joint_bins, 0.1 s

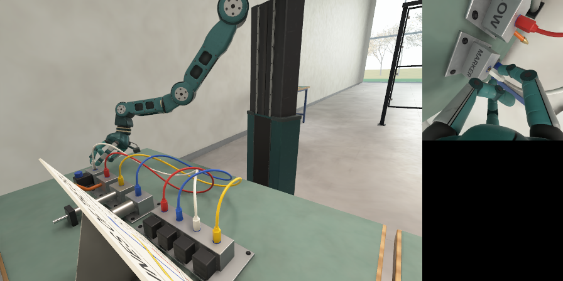R joints 32 30 54 19 -77 -64, 603 -150 70, 73 45 -51, 47 21 86, 30, tips 0 29 106, 18 10 152, -17 10 152. Torso joints 807. Base. Camera 540 733 387, -41 -86 -30, -89 44 -4

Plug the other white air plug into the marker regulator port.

127 129 131 126 127 126 51 128 128 128 128 128 128 128 128 128 128 128 128 128
